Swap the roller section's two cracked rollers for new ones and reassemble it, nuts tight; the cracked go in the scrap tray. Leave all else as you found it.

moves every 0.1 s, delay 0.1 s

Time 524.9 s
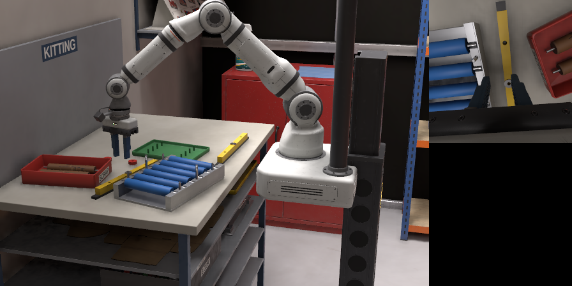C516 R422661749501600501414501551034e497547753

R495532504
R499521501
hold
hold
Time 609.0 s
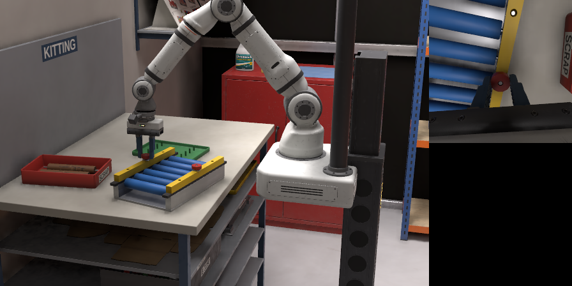C516 R441663758500600500407500536029e506539757

R499500500499563499500
R499500500499563500500
R499500501499563500500
R498500501499563500500
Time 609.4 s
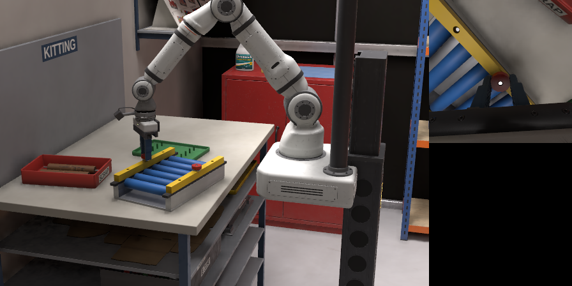C516 R442663758500600501467499595029e506539757

R498500501499563500500
R498500501499563500500
R498500501499563501500
R498500502500563501500
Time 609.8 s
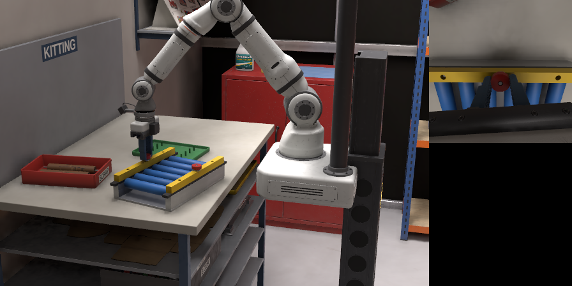C516 R442663758501600500551499586029e506539757

R499500502500563501500
R499500502500564501500
R499501502500564500500
R499501502500563500500
